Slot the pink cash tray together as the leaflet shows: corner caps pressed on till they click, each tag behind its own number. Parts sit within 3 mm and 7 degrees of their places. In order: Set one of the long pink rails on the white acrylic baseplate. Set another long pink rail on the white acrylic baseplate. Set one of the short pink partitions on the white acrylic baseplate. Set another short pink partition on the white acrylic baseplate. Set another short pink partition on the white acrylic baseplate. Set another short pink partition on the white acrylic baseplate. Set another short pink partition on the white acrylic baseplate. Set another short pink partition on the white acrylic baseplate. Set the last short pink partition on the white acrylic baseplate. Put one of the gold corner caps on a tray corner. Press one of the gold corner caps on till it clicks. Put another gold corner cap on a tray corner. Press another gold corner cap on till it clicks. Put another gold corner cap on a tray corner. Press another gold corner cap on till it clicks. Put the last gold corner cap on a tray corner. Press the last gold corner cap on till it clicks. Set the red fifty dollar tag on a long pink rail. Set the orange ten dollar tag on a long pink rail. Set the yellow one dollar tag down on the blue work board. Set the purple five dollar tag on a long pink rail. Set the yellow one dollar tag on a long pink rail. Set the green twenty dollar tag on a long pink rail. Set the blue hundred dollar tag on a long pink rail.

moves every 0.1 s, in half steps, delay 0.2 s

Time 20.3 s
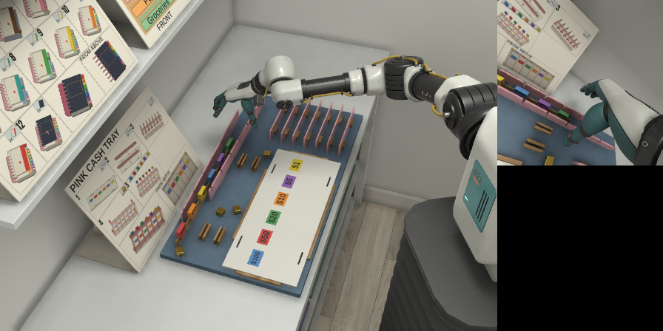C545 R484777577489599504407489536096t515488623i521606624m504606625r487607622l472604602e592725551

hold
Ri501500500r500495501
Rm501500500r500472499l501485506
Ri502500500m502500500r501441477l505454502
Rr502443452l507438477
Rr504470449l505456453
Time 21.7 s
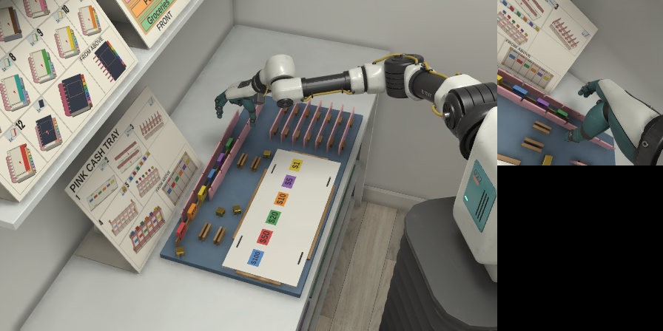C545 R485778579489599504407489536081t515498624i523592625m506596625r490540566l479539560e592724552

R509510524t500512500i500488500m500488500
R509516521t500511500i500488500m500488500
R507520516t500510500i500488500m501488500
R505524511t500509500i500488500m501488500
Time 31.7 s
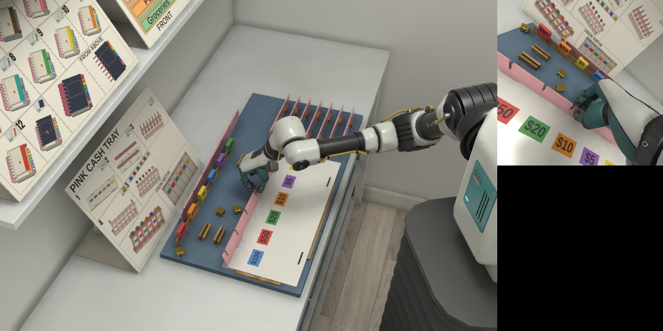C545 R498802532509599493405511528000t515539624i524553625m506552626r490543556l478542551e598752532

R506500497504500513500
R509500495505500517500
R511500495507500516500t499513496
R511502495507500516500
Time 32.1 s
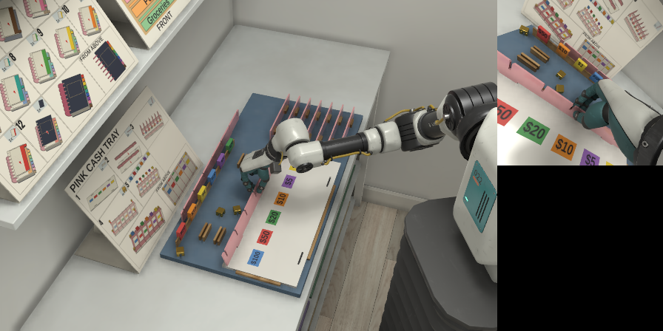C545 R498802532503600495404504529000t515539624i524554625m506552626r490543556l478542551e600752533

R510504496505500517500
R509506495504500513500
R507508496503500506500
R503510497
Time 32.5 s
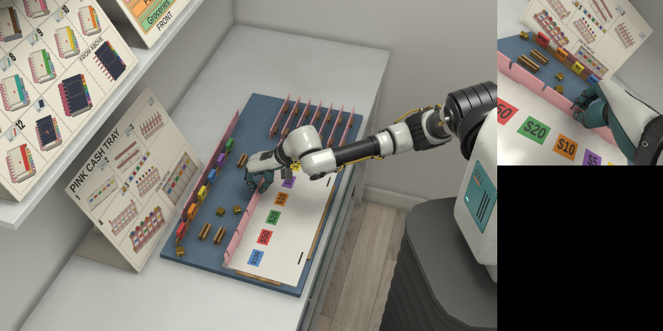C545 R500802531492600499404493528000t515539624i524554625m506552626r490543556l478542551e607752533

R499498499
hold
hold
hold
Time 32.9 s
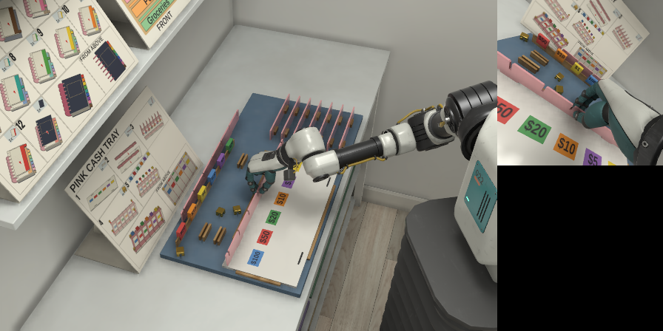C545 R500802531490599500405490528000t515539624i524553625m506552626r490543556l478542551e608752533

hold
hold
R497494497500500497500
R496490498499500496500
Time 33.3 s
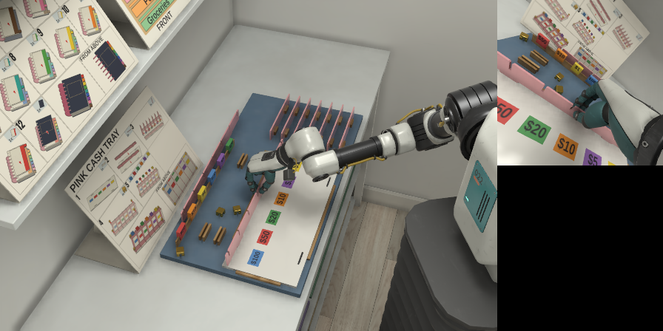C545 R500802531490599500405490528000t515539624i524553625m506552626r490543556l478542551e608752533

R496490498499500496500
R496492498497498494500
R496494498499498493500
R497496500499500493500
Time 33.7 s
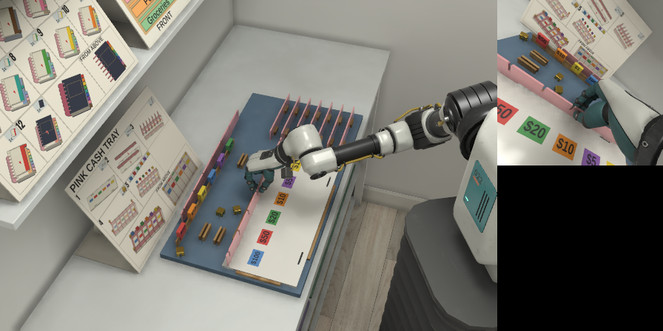C545 R500801531493600499404493528000t515539624i524553625m506552626r490543556l478542551e607751534

R499498499499500493500t501514495
R496496498499500493500
R496496498497500494500
R497496500499500496500
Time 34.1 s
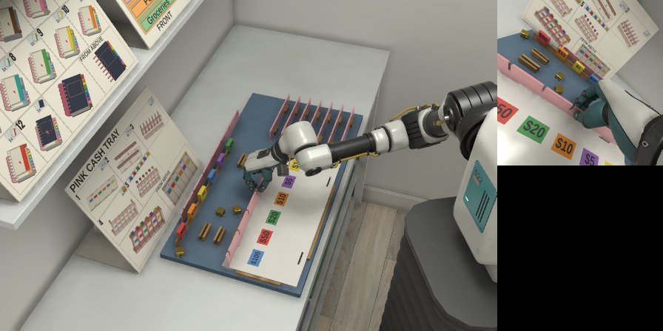C545 R499801531498600498404499528000t515539624i524553625m506552626r490543556l478542551e605751534

R499496499500500497500
hold
hold
hold
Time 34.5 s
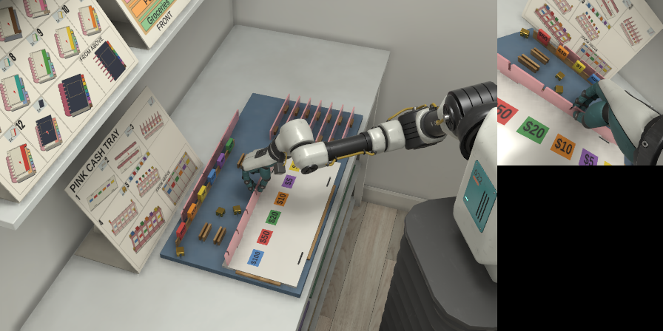C545 R499801532501600497404502528000t515539624i524553625m506552626r490543556l478542551e602751534

hold
hold
hold
hold
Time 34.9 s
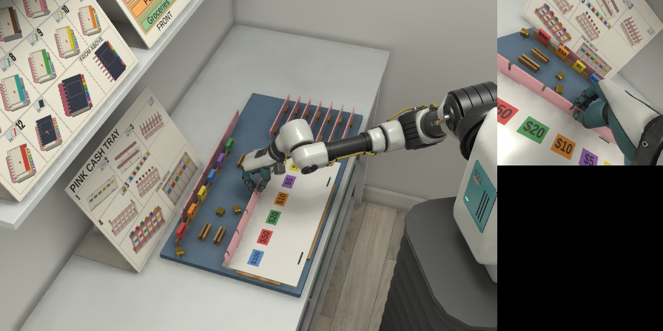C545 R499801532501600497404502528000t515539624i524553625m506552626r490543556l478542551e602751534

hold
R499498499497502494500
R499498499493502490500
R497500497493500493500
R499500499497500497500
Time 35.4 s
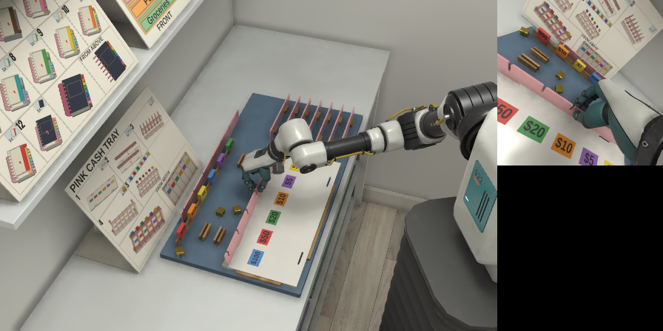C545 R499801531504600496404505529000t515539624i524553625m506552626r490543556l478542551e602752533

R499502499
R500502497
R500500497
hold
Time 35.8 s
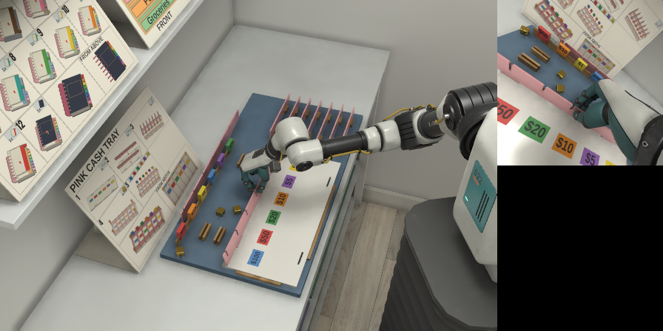C545 R499802532506600494405508529000t515539624i524553625m506552626r490543556l478542551e600752533

R499498499
R497498500
R497498500
R499498499501500501500
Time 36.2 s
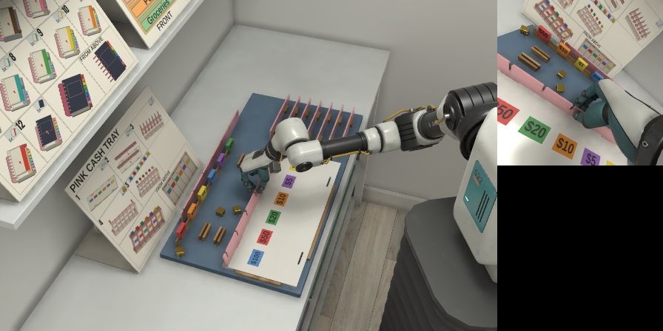C545 R498803532506600494404508529000t515539624i524553625m506552626r490543556l478542551e600752533

R501498499504500507500
R507498496505500514500
R509498495505500517500
R509498495507500519500
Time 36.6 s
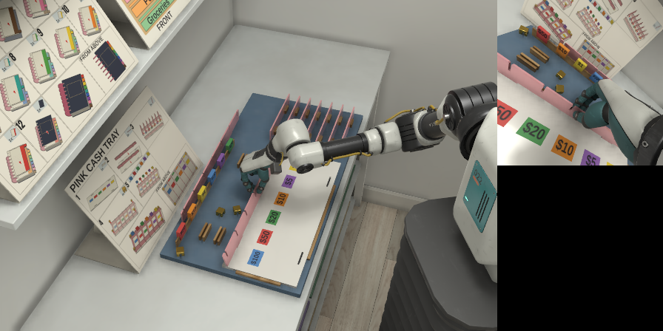C545 R498803532504600495404505529000t515539624i524553625m506552626r490543556l478542551e601752532

R509498495505500517500
R510500493505500514500
R506502494504500510500
hold
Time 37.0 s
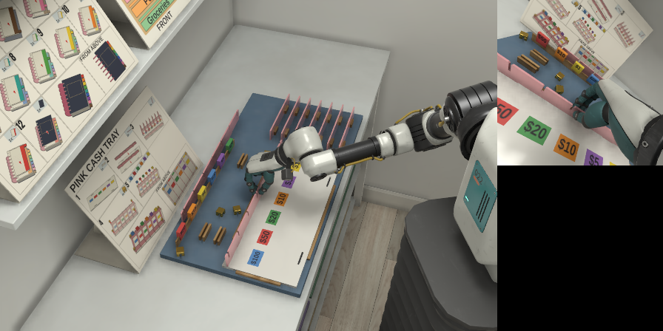C545 R500803531491600499405492529000t515539624i524553625m506552626r490543556l478542551e607752533

R500502497
hold
hold
R499498499
hold
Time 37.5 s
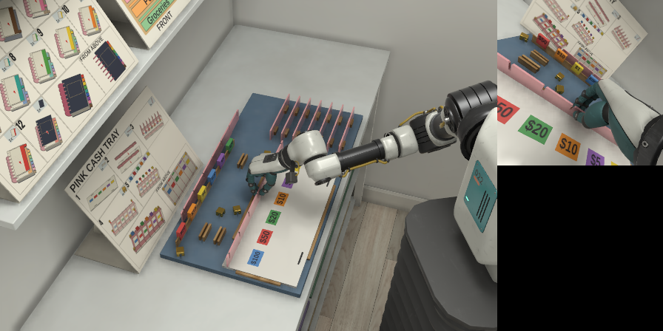C545 R500803531487599501405487529000t515539624i524553625m506552626r490543556l478542551e610753532

hold
hold
R500496497
hold
hold
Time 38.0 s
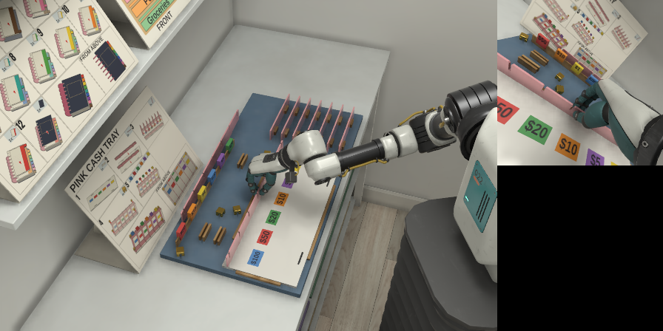C545 R500803531487599501405487529000t515539624i524553625m506552626r490543556l478542551e610753532

hold
hold
R499498499t500507498i499497499m500496498
Rt499500500i500499500m500499500
